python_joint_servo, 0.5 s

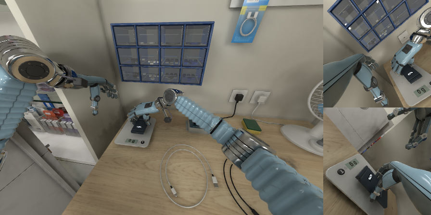R joints 78 19 -46 68 83 -59 -45, 599 188 50, 22 1 -97, 0 100 1, 65, tips 16 50 128, 24 132 127, 6 132 128, -11 127 122, -27 129 106. L joints 42 67 13 125 63 -102 36, 514 299 213, 0 0 -100, -100 0 0, 108, tips 16 -23 126, 25 -155 127, 6 -155 127, -11 -156 122, -28 -156 103. Torso joints 305. Camera 164 14 433, 84 13 -53, 15 -99 0
right.servo_j([1.368, 0.332, -0.800, 1.191, 1.449, -1.030, -0.781])
right.gripper.move(0.065)
right.move_thumb(0.016, 0.050, 0.128)
right.move_index(0.024, 0.132, 0.127)
right.move_middle(0.006, 0.132, 0.128)
right.move_ring(-0.011, 0.127, 0.122)
right.move_little(-0.027, 0.129, 0.106)
left.servo_j([0.730, 1.177, 0.227, 2.181, 1.098, -1.777, 0.630])
left.gripper.move(0.108)
left.move_thumb(0.016, -0.023, 0.126)
left.move_index(0.025, -0.155, 0.127)
left.move_middle(0.006, -0.155, 0.127)
left.move_ring(-0.011, -0.156, 0.122)
left.move_little(-0.028, -0.156, 0.103)
torso.move(0.305)

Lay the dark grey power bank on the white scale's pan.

right.servo_j([1.365, 0.280, -0.818, 1.155, 1.420, -0.994, -0.780])
right.gripper.move(0.051)
right.move_thumb(0.016, 0.065, 0.128)
right.move_index(0.024, 0.118, 0.127)
right.move_middle(0.006, 0.123, 0.127)
right.move_ring(-0.011, 0.123, 0.122)
left.servo_j([0.729, 1.176, 0.229, 2.181, 1.099, -1.777, 0.630])
